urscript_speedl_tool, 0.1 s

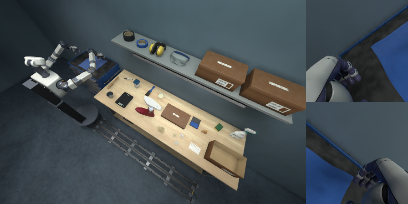R -769 1184 1445, 0 100 0, 48 0 88, 37, tips 16 23 123, 21 73 125, 4 76 125, -12 78 122, -27 80 109. L -1138 1153 1525, 0 100 -1, -47 -1 -88, 38, tips 15 -22 123, 21 -74 125, 4 -76 125, -12 -78 122, -27 -80 109. Base. Camera 1342, 4 87 50, 100 -5 0

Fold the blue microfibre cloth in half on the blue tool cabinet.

speedl(in_tool([0.007, 0.039, 0.013, 0.00, 0.00, 0.00]), a=5) # right
rq_move(135) # right
set_thumb([0.000, 0.000, 0.000]) # right
set_index([0.000, 0.000, 0.000]) # right
set_middle([0.000, 0.000, 0.000]) # right
set_ring([0.000, 0.000, 0.000]) # right
set_little([0.000, 0.000, 0.000]) # right
speedl(in_tool([0.122, -0.191, 0.065, 0.00, 0.02, 0.11]), a=5) # left
rq_move(135) # left
set_thumb([0.000, 0.000, 0.000]) # left
set_index([0.000, 0.000, 0.000]) # left
set_middle([0.000, 0.000, 0.000]) # left
set_ring([0.000, 0.000, 0.000]) # left
set_little([0.000, 0.000, 0.000]) # left
set_base([0.000, 0.000, 0.00])
